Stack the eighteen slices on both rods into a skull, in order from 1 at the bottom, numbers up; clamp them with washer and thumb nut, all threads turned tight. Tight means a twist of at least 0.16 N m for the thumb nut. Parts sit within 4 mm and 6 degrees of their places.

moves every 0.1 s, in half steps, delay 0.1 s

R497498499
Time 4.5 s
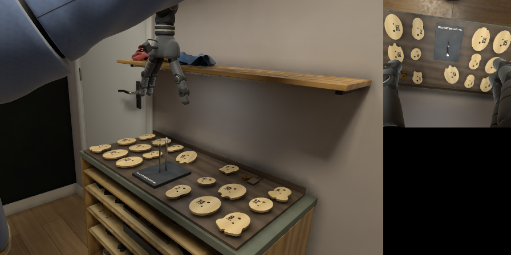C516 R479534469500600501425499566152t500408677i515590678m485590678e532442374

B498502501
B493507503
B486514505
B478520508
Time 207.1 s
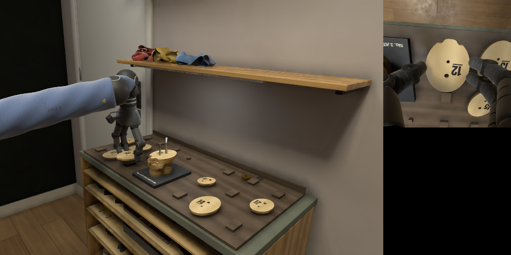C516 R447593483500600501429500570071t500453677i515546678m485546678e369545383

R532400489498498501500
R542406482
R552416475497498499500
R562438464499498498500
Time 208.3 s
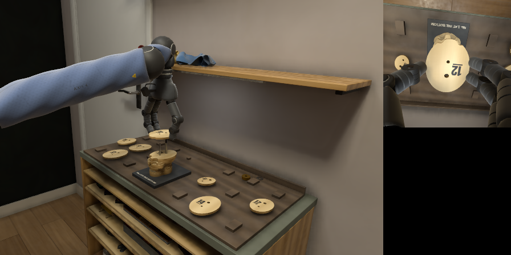C516 R478569466500600501427499568071t500453677i515546678m485546678e382536390

hold
hold
hold
R496496500500498500500
R496496502
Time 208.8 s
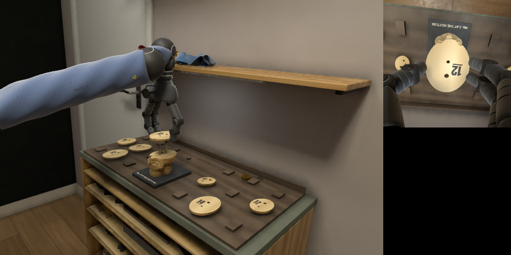C516 R478570466500600500427500568071t500453677i515546678m485546678e383536389

R496500502
R497504499
R497506499
R497506499
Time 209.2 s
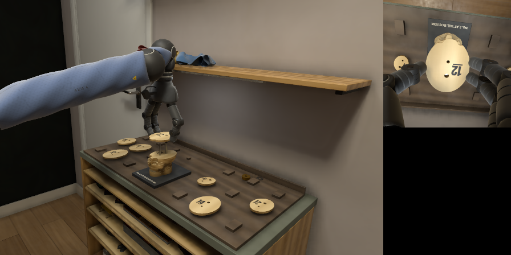C516 R478570466500600500426500567071t500453677i515546678m485546678e383537389

R497504499
hold
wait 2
R496506500
R496516500
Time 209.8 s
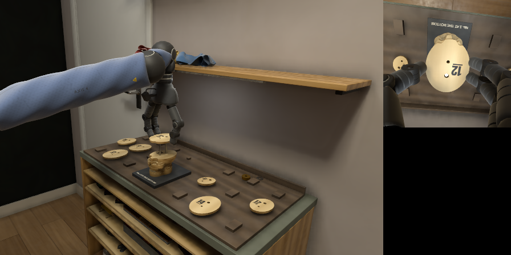C516 R478572466500600500426500567071t500453677i515546678m485546678e383537388

R497522499
R497524499
R497532499
R497542499
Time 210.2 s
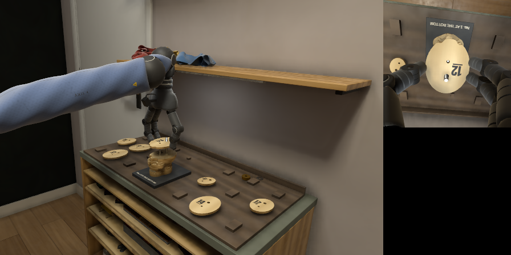C516 R478577466500600500426500567070t500453677i515545678m485545678e384538386

R501536497t500511498i500487499m500487499
R500540496t500510499
hold
R499536498
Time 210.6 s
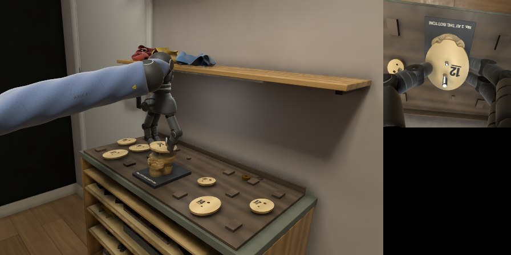C516 R478580466502600499426502568057t500464674i515542678m485544678e386538384

hold
hold
Rt500505501i500491499m500489499
Rt500501501i500497500m500496500
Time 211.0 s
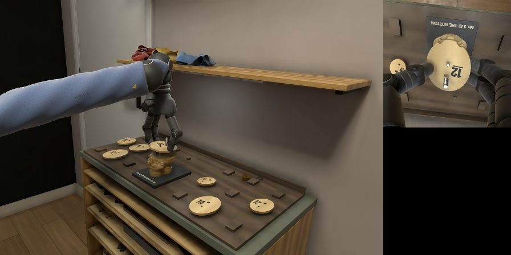C516 R479580466504600497426505568055t500466673i515541678m485544678e387538382

Rt500499500i500501500m500501500
Rt500497501i500502500m500502500
Rt500495502i500503500m500503500
Rt500493503i500504500m500504500
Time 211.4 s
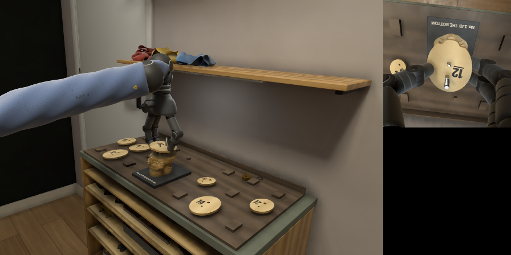C516 R479581466504600497427505568055t500466671i515543678m485546679e387539382

Rt500478506i500513500m500512500
Rt500474507i500510500m500509500
Rt500471507m500504499
Rt500470505
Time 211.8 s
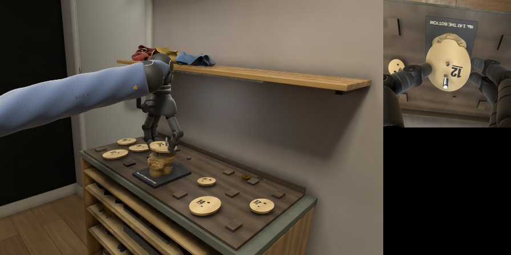C516 R479581467503600498426504568071t500460672i515553679m485555679e387538383

Rt500488502
Rt500504500
Rt500510500
Rt500510499
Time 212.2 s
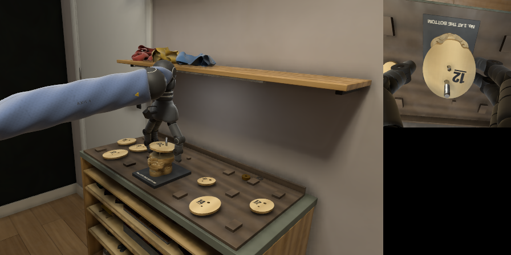C516 R479586466500600500426500567099t500433677i515554678m485554678e385539383

hold
Rt500502500
R499496498
R497478499
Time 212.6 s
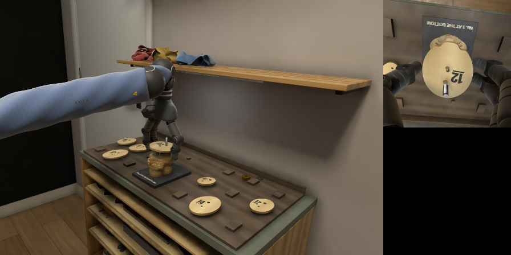C516 R478585466500600500426500567088t500444676i515554678m485554678e385539383

R496458500
R494442501
R492438502
R476454516
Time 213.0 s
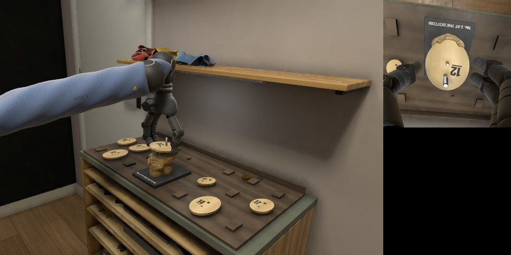C516 R478578466500600501426500567088t500444677i515554678m485554678e383538386

R457476530
R430494544
R418502555500502500500
R409516561501502502500
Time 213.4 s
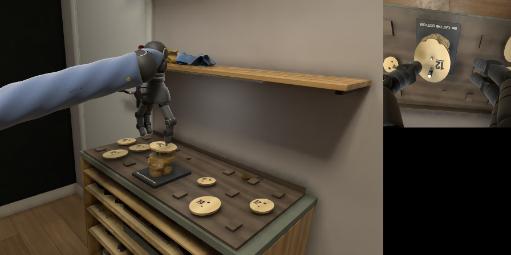C516 R470572472500600501426500567088t500444677i515554678m485554678e378538390

R409528561502502504500
R414544557502504504500
R419556552
R422564550503504501500
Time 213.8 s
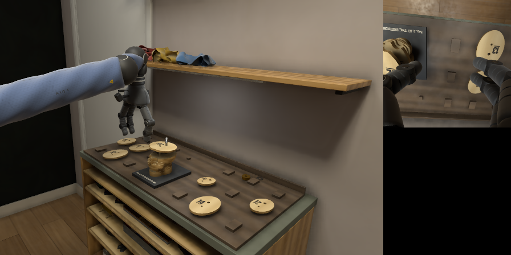C516 R451578485499600501428499569088t500444677i515554678m485554678e370540391

R424566550504504503500
R431560546
R438554541504502503500
R451546532
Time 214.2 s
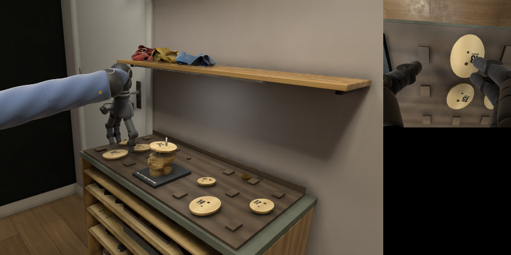C516 R436592496498600501429498571088t500444677i515554678m485554678e366542390

R464540522503502501500
R479528512503502501500
R490520502
R497508499
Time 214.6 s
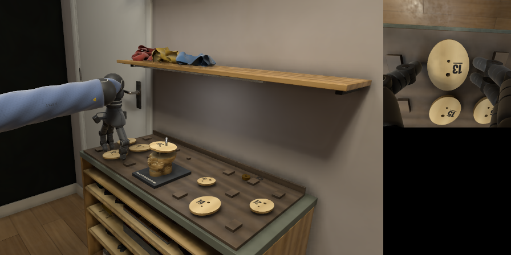C516 R428602501497600502430496572088t500444677i515554678m485554678e365542390

hold
hold
R499498503498498496500
R497498504497494495500
